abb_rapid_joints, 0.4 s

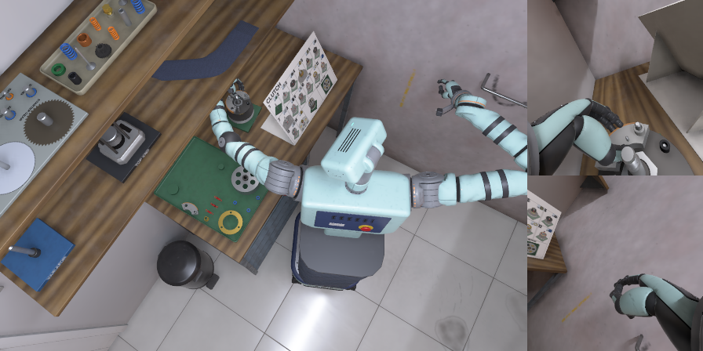R joints 44 109 -26 132 88 -59 71, 441 -316 1163, 26 2 -97, 96 9 26, 0, tips 28 65 80, 24 92 102, 4 34 54. L joints 40 55 -1 47 108 -91 3, 546 495 935, -13 -39 -91, -99 15 7, 27, tips 13 -17 104, 20 -57 105, 5 -57 105. Torso joints 288. Base. Camera -359 153 2351, 33 12 -93, 12 -99 -8
T_ROB_R: MoveAbsJ [44.5,108.9,-26.2,132.4,88.1,-59.0,71.0], vmax, fine, tool0;
T_ROB_R: g_MoveTo 0.0;
T_ROB_R: Set_thumb [27.5,65.1,79.5];
T_ROB_R: Set_index [24.3,91.8,102.1];
T_ROB_R: Set_middle [4.2,34.1,53.8];
T_ROB_L: MoveAbsJ [39.9,54.9,-1.1,47.4,108.2,-91.2,2.7], vmax, fine, tool0;
T_ROB_L: g_MoveTo 27.1;
T_ROB_L: Set_thumb [12.6,-17.0,104.3];
T_ROB_L: Set_index [20.4,-56.7,105.4];
T_ROB_L: Set_middle [4.6,-56.8,105.1];
Set_torso [287.9];
Set_base [0.0,0.0,0.0];

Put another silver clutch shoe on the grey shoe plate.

T_ROB_R: MoveAbsJ [44.4,109.0,-26.2,132.5,88.1,-58.9,71.1], vmax, fine, tool0;
T_ROB_R: Set_thumb [27.5,65.1,79.4];
T_ROB_R: Set_index [23.8,91.4,101.8];
T_ROB_R: Set_middle [4.2,34.1,53.7];
T_ROB_L: MoveAbsJ [34.5,56.5,-0.7,55.4,104.0,-84.1,11.9], vmax, fine, tool0;
T_ROB_L: g_MoveTo 12.3;
T_ROB_L: Set_thumb [14.7,-38.5,98.7];
T_ROB_L: Set_index [19.1,-45.8,102.4];
T_ROB_L: Set_middle [4.7,-46.9,101.1];
